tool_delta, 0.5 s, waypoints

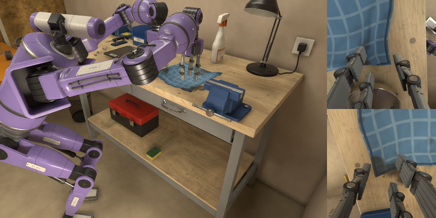R 111 421 929, 0 100 3, 90 -2 43, 40. L -24 424 1075, -1 100 0, -67 0 -74, 44. Camera 1397, 0 55 84, 100 0 0

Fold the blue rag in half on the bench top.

R503494507503497457503 L500500500
